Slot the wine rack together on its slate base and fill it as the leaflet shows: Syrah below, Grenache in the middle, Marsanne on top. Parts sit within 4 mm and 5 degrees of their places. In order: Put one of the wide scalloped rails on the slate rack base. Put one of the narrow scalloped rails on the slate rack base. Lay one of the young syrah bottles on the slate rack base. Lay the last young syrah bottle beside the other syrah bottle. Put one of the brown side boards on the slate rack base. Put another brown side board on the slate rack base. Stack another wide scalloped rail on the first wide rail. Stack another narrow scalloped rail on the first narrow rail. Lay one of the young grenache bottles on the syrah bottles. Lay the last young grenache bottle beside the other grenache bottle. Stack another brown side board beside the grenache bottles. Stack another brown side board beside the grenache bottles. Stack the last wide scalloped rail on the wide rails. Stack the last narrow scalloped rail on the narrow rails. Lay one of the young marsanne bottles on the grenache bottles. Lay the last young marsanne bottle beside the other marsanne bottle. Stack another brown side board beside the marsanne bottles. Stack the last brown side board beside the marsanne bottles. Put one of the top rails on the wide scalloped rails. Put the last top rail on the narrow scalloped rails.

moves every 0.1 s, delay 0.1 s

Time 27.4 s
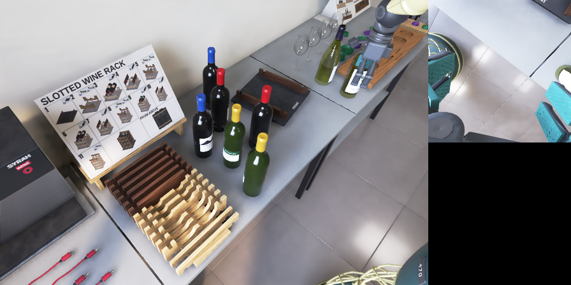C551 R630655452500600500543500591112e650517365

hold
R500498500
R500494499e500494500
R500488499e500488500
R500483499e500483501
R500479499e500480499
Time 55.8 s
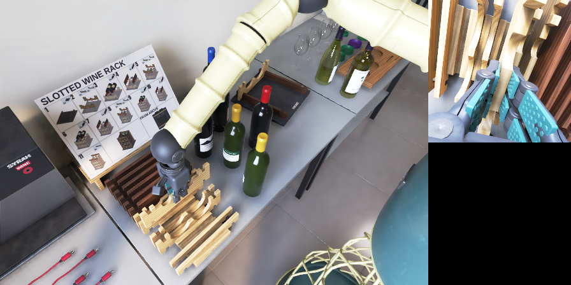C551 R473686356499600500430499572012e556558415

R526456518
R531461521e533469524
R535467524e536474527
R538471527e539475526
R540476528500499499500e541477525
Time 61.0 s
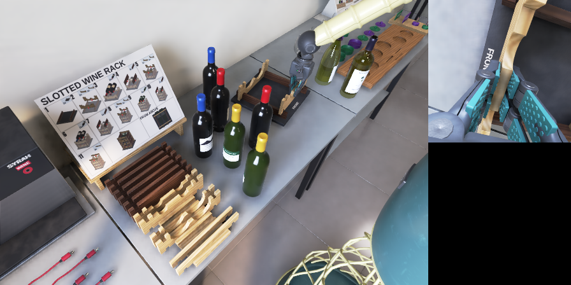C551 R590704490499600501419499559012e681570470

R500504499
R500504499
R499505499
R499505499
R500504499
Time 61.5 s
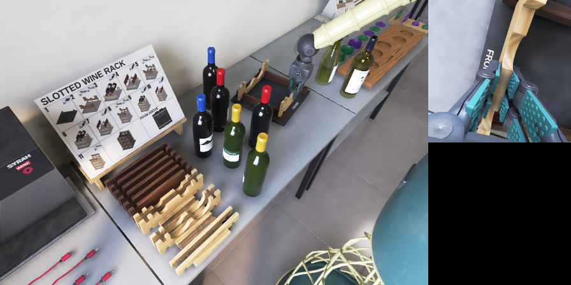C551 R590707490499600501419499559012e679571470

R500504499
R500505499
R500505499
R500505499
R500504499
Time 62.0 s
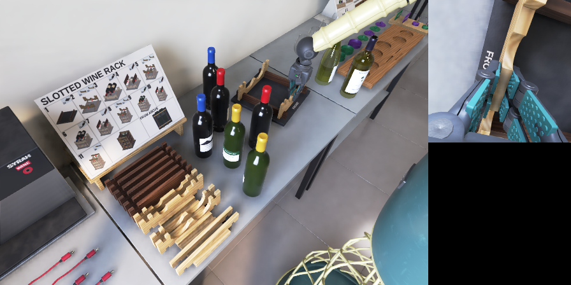C551 R590711490499600501419499559012e678572471

R500503499
hold
hold
R500501500
R500501500500500500515
R500501500501500500510
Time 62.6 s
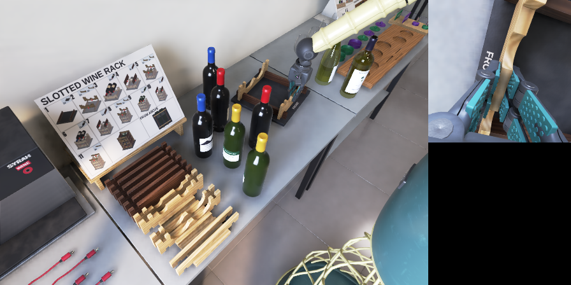C551 R590711490499600501419499559013e677572471

hold
R499499499500500500500
R499496499
R500485499e510497498
R500474499500501500500
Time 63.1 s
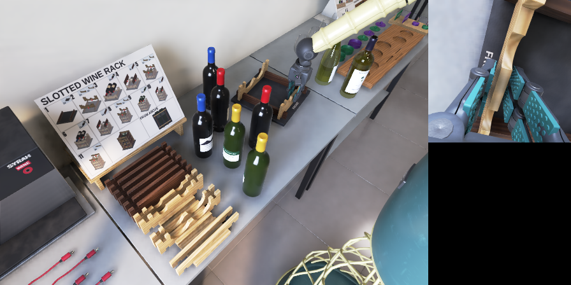C551 R590709490499600501419499559022e679572471

R499467498499504497500
R496465497497508494500
R494472497496511491500e486485499
R494481497496513489500e477490501
R494486496495514488500e471491502
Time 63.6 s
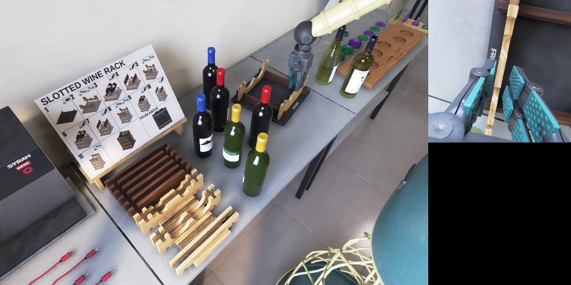C551 R588693489511599496430511571022e676564469

R493486497495515488500e468493502
R492487495495515488500e469494501
R491488494496514488526e469497501
R490488495496514488500
R489489495495514488540
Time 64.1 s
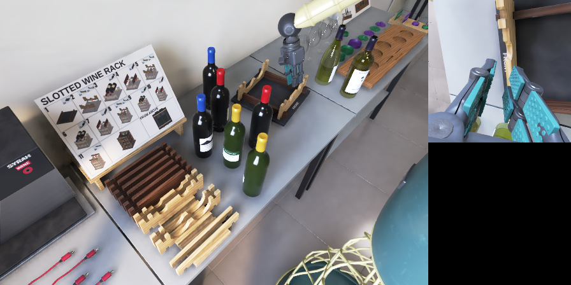C551 R584686487529594482457530585036e660561470

R489490494495514488538
R489490494496514489540
R488491494496514489500
R488492493495514489500
R488494493495514489500
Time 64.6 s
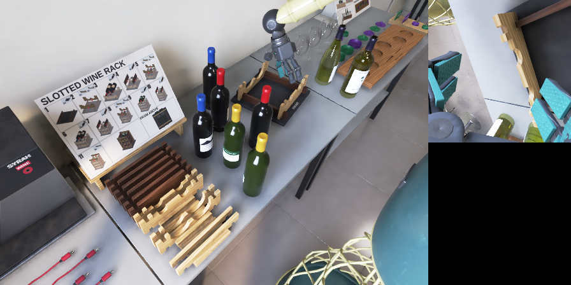C551 R578681484541584464490544589101e644561469

R488494493496514488500e477510499
R488495492496514488500
R487495492495514489500
R487496492495514489500
R487496492496514489500
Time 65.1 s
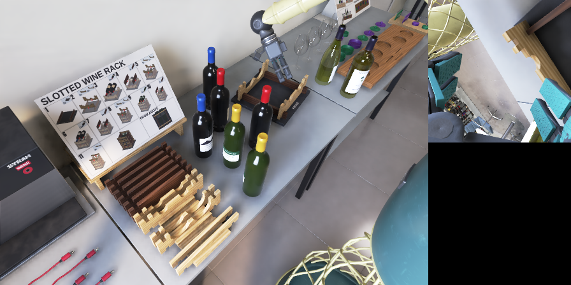C551 R571679480545571447521550584101e634566468

R487497491496514489500
R487498491495515489500
R487499490495515489500
R487500490495514489500
R488500490496514488500
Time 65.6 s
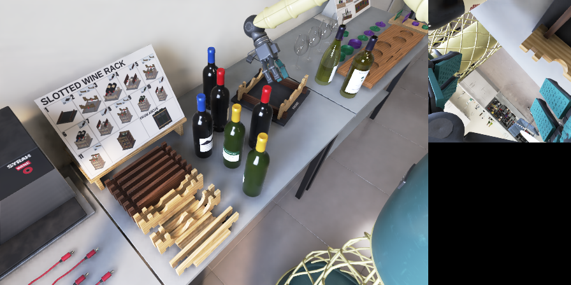C551 R563677475541555427556547568101e623574467

R488501490496514488500e492516500
R488501490495514489500
R489503490495514489500
R488503491496515489500
R488504489496515489500
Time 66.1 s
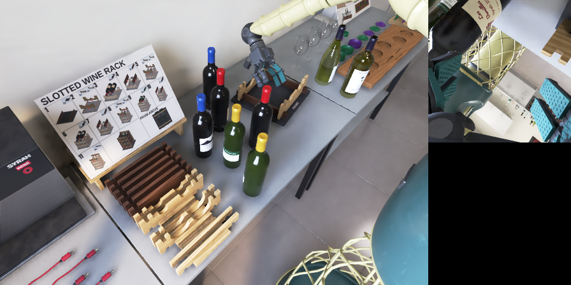C551 R557679470530540414582536545101e619581467

R489504489495514490500
R490505489495514490500
R490505489495515489500
R491506489496515489500
R492507488496515489500
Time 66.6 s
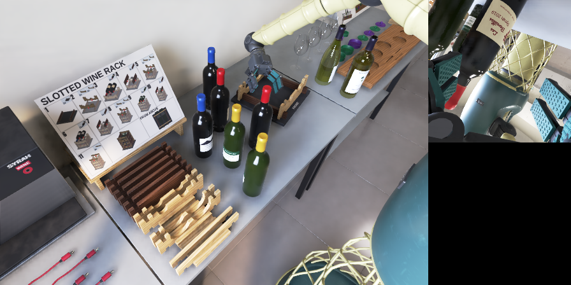C551 R551682464512528405596520518101e619586467

R493508488496514489500
R493509488495513490500
R494511488496513491500
R495514486498510493500
R496515485499506496500
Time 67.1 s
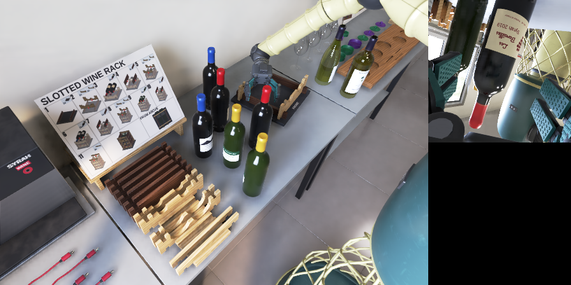C551 R547688457493521402600502494101e622589468

R497509490499503498500
R499503496
hold
hold
hold
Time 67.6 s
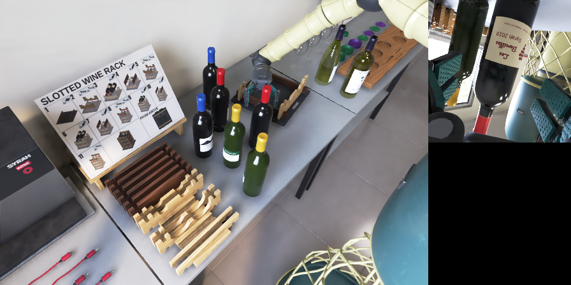C551 R547690454491520402600500491101e622590468

hold
R499503489
R498506478e502498500
R497507471e501498500
R497508469e500499500
R497508470
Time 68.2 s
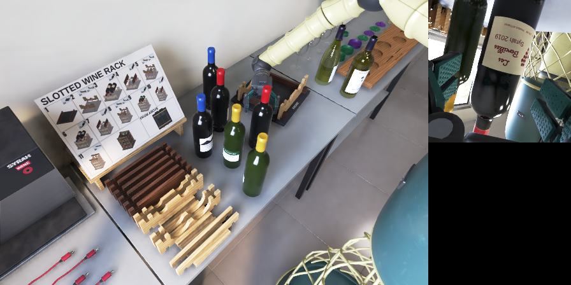C551 R546693445491520402600500491101e622590468

R497507474
R498505480
R498504486
R499502492
hold
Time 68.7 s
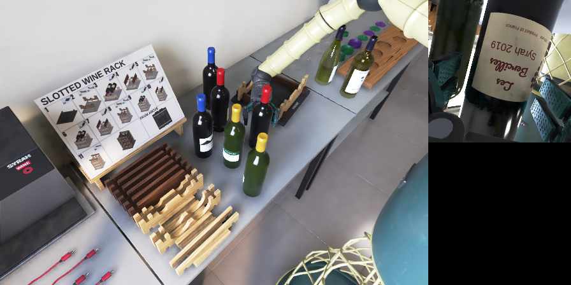C551 R545696433491520402600500491101e620590468

hold
R500500500500500500460
R500500500500500500460
R500499500500500500460
R500499499501500500460
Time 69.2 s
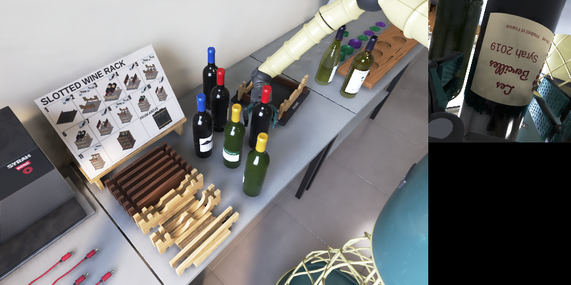C551 R545696433491520402600500491076e621590468

R500499499500500500490
R500500500500500500490
R500499499500500500490
hold
hold
hold
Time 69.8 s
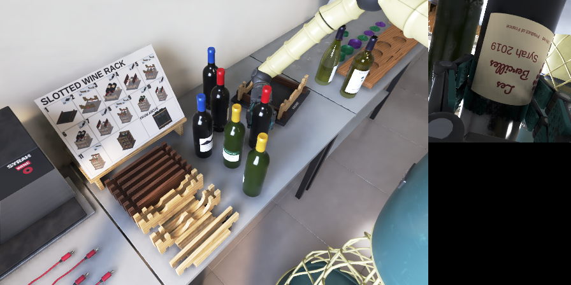C551 R545696433491520402600500491073e621590468

hold
R500490499
R500480499
R499470500
R499463500
R499460499
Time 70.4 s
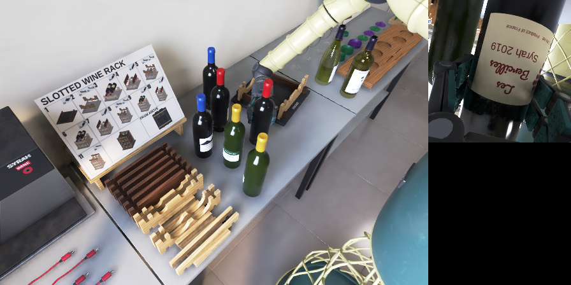C551 R545686433491520402600500491073e624581469

R499460500
R500465501
R500471500e509485500
R500483499e506492500
R500493499e501498500
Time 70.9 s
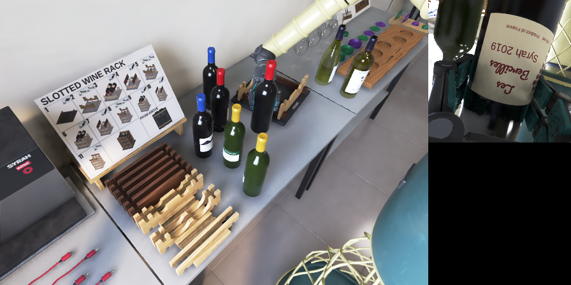C551 R545671433491520402600500491073e628571468

Re499500500
hold
R500497499
hold
hold
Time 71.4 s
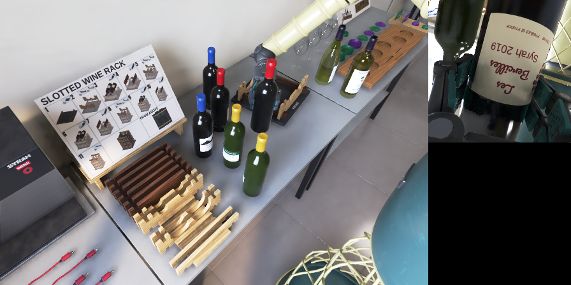C551 R545670433491520402600500491073e629570468

R500497498
hold
R501497499
hold
hold
R502490507501499501500
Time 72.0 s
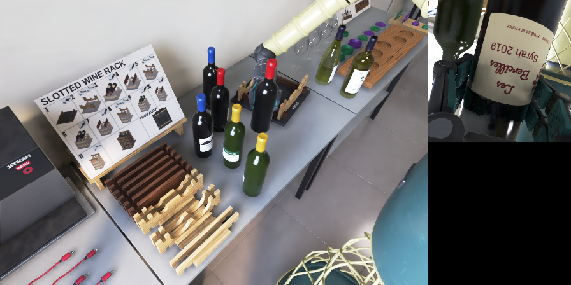C551 R545670433491520402600500491073e629570468

R505482515503498501500
R508481523507496503500
R509484526510494505500e509483498
R510487529513493506500
R510490530514492507500
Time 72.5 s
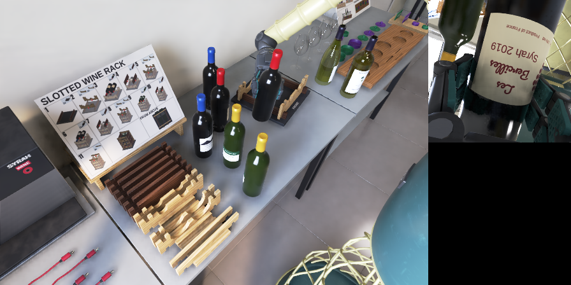C551 R548664444497532405600506499073e633561467

R510492530515491507500
R510495530515492507500
R509496531515492507500
R510497532516492507500
R510499532516491506500
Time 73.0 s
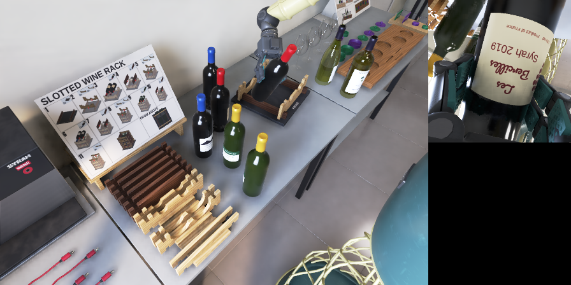C551 R554662462504558418597518518073e635552465

R509501531515491506500
R509503530515492507500e508492499
R510504531516492507500e511492499
R510505531516492507500
R510505531516492507500
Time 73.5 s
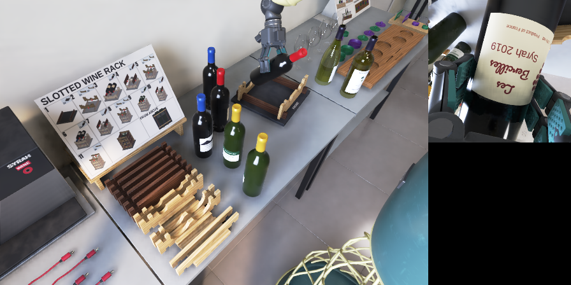C551 R559666479507579440590521538073e639548464

R509506530516492507500
R508507529516491507500
R508509529516491507500
R508510529516492507500
R508511528516492507500
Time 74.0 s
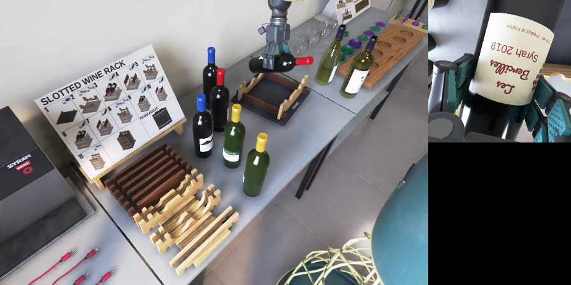C551 R564673496503594466579519558073e643545464

R507512526516492508500e512498501
R507513525516492508500e511500502
R507515523517492507500e508500501
R506517522517492507500e505500501
R506519519516492507500
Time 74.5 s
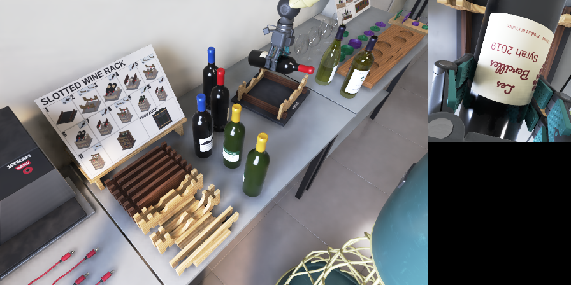C551 R568684511493600495567509574073e648546464

R506525516513493506500
R505531512510495505500
R502528507
R501521501502499501500
R500509498
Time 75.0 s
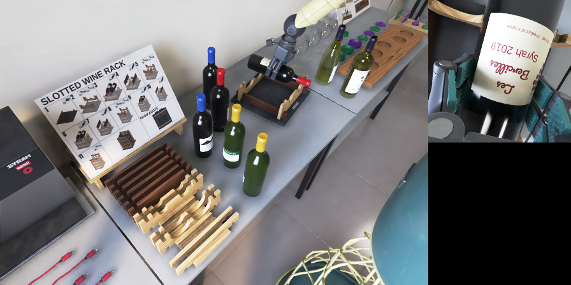C551 R570701518485598510559501580073e643553467

hold
hold
hold
R500495499501500501500
R500497500502500501500
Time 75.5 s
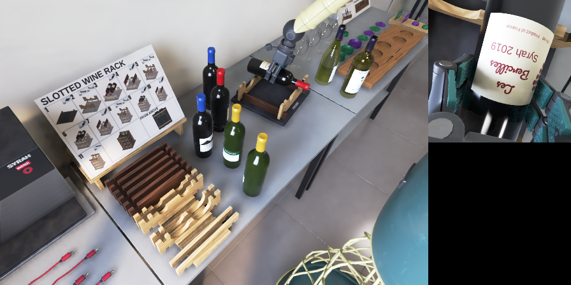C551 R571703518484598511559501581073e643554467

R500499499
R499500498
R499500499
R499500500501500501500
R500501500
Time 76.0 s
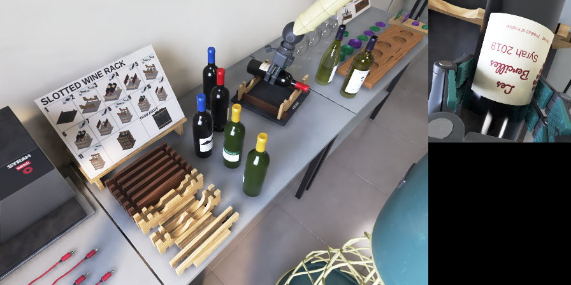C551 R570706518484598512559500581073e641555467

R501501499
R501500499
R500500499e500505502
R500500499e500505502
R501500498e499503501
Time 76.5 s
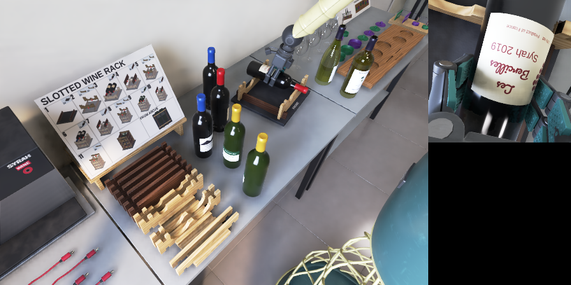C551 R570709519484598512559500581073e641558468

R501499498e498502501
Re498502500
R501499498501500501500
hold
hold
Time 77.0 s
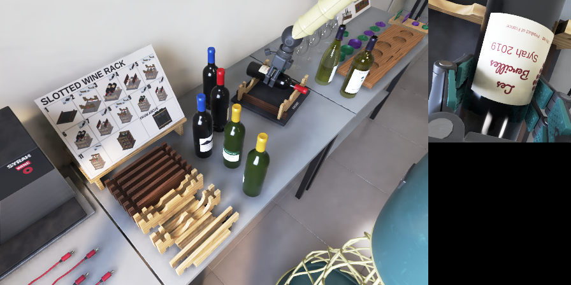C551 R570709519484598512559499581073e640558468

hold
R500499499501500501514
R500503499500500501510
hold
hold
hold
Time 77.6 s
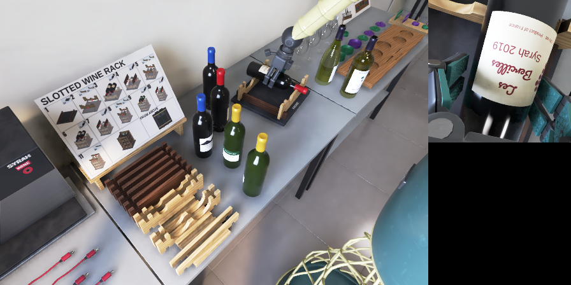C551 R570710519484598512559500581087e640559468

hold
hold
R501491499
R503478497
R504465494499501500500e515475494
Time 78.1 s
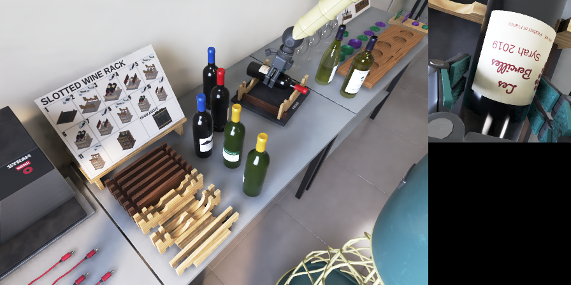C551 R571707519483598512559500581083e642555467

R504456492497502499500e522473493
R502458490493505499500e526481496
R497467490488508500500e526495500
R494476490484509500500
R493481490483510500517
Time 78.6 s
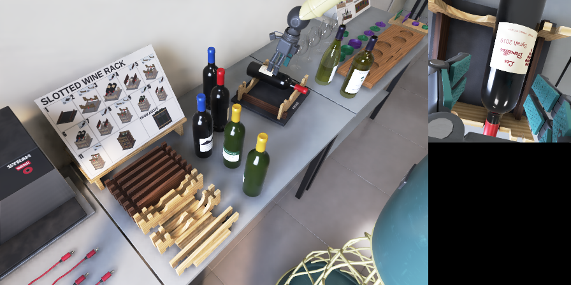C551 R571687514484599501566510574083e654548466

R491482489483511500500
R490483486484511500500
R489484486484510500500
R488485487484510501500
R487487487483510501500
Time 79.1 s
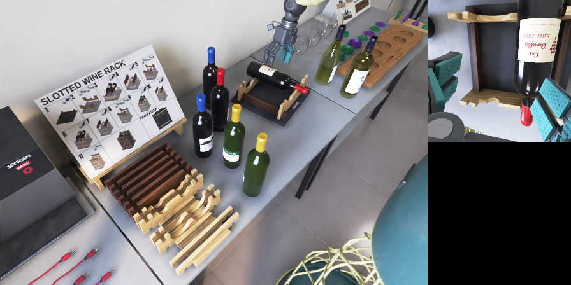C551 R567679508482596477578528556100e657551467

R487488486483510501500
R485488485484511500500
R485488485484510500500
R484489485484510501500
R485491485484511501500
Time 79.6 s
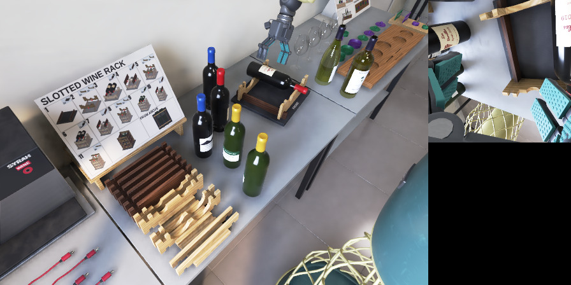C551 R558671500473583452587542525100e656558469

R485492485484510501500e501515504
R484492485484510501500e502516504
R484494484484511500500
R484495484484511500500
R484496485484510501500
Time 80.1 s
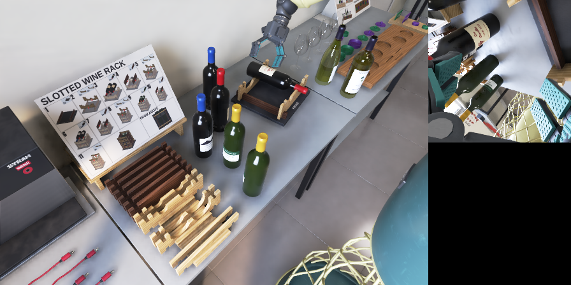C551 R550667491462566435589545493100e655565471

R483496485484510501500
R483498485484511501500
R483498485484511501500
R483499485484511501500
R483500485485510501500
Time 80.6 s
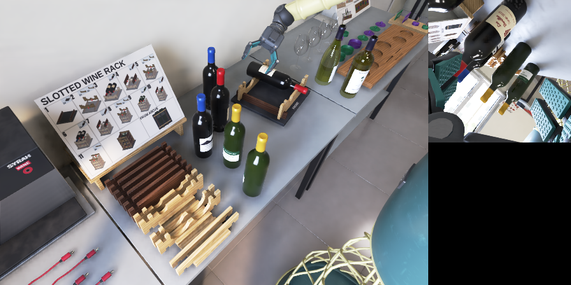C551 R540666483447544428584539462100e655573472

R483502485485510501500
R483504485484511501500
R483505486484511501500
R484506486484511501500
R485508487484511500500
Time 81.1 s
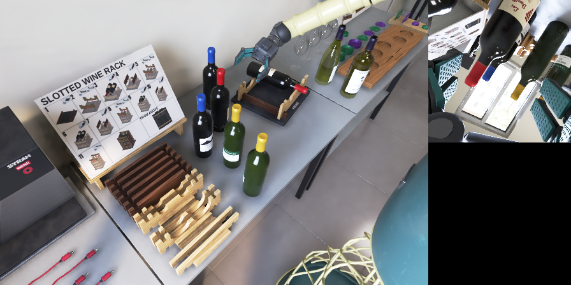C551 R531667475433522429574524437100e656583473

R485510488484511500500
R485512488485511501500
R485515487486510501500
R485519488489508501500
R486522490494505500500e494524499
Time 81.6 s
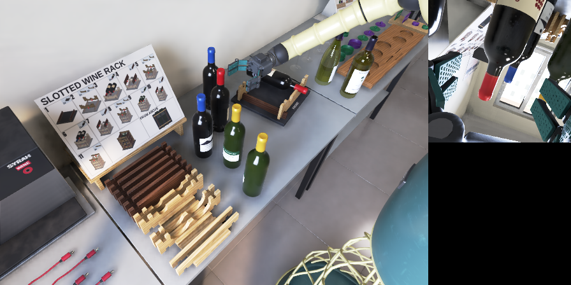C551 R522674469420503440560503420100e655596474

R490517493497503500500
hold
R500501498
hold
hold
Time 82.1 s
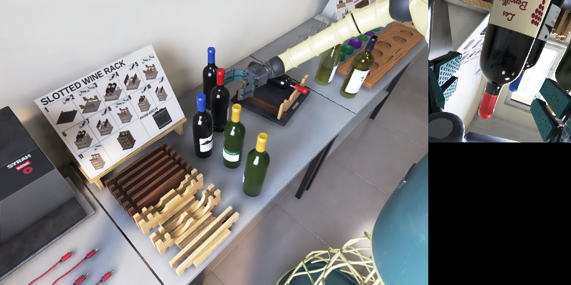C551 R519680467418500443557500418100e654601473

hold
R500500500
R500500501
R499500500
hold
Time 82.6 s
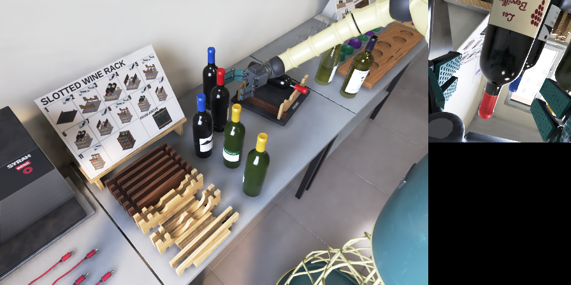C551 R519680467418500443557500418100e653601474

hold
hold
R493508495
R486516490
R481521487
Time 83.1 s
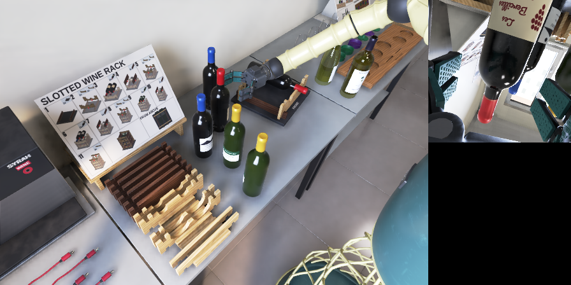C551 R516684465418500443557500418100e650603473

R481522487
R483522486
R485519489
R488516491
R491512493
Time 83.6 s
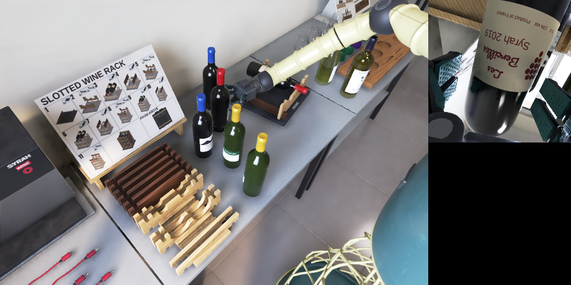C551 R507695459418500443557500418100e640612471

R495506496
hold
hold
R500500499500500500460
R500500499500500500460
R500499499500500500460
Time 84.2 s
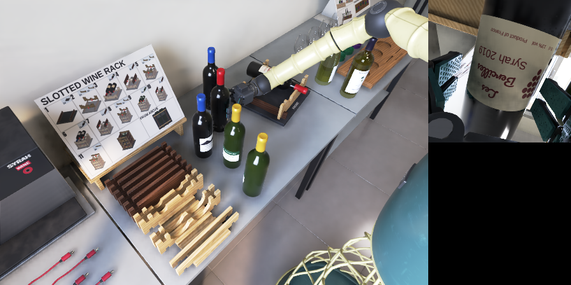C551 R506696458418500443557500418093e638613471

R500499499500500500460
R500499499500500500490
R500499499500500500490
R500499499500500500490
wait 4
R500490499
R500480499
R499468500
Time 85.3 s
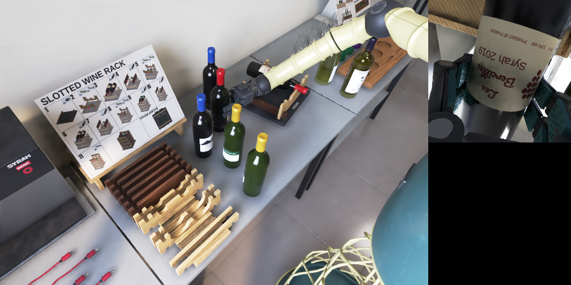C551 R506695458418500443557499418073e640611471

R500460499
R500458499
R500459499
R500465499
R500471498500499501500
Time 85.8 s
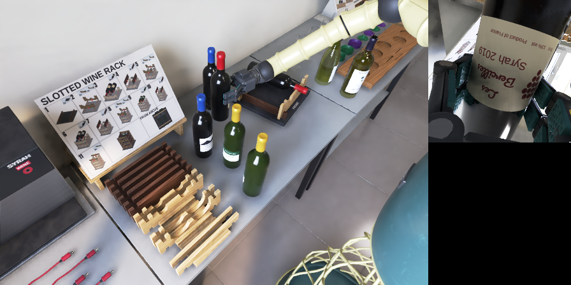C551 R506675458418501443557500418073e646598473

R500483499
R500492499
hold
hold
hold
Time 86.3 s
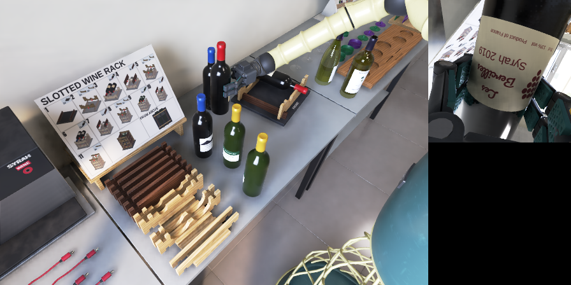C551 R506670458418500443557500418073e647596473

hold
R500496497
hold
hold
hold
R506490504502498500500
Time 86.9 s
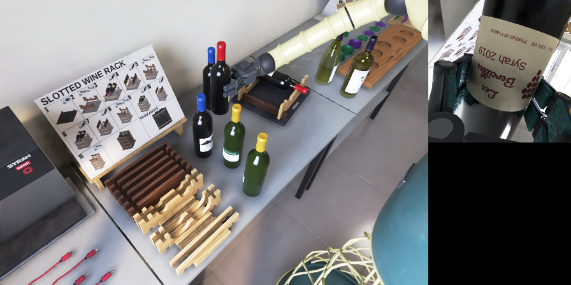C551 R506670457418500443557500418073e647596473

R512484508504496500500
R514482510507493499500
R514484509510491498500
R513487509512489498500
R513490509513487497500
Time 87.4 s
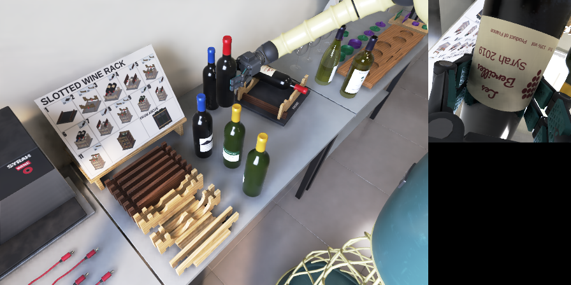C551 R513664462425510434567508426073e647584473

R513491510514487497500
R514492511514487497500
R514494510513487497500
R514495510513487497500
R514496510514487497500
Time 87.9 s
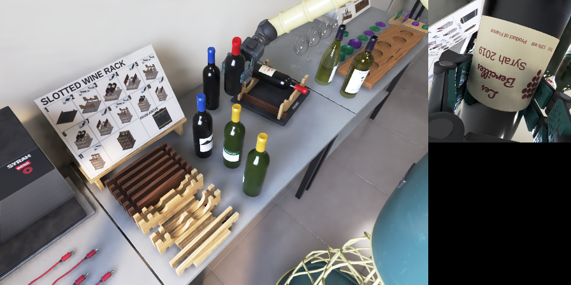C551 R521662469445533423583520448073e641572471

R515497511514487497500
R515498511513487497500
R515498512513487497500
R515500512514487497500
R514500512514487497500
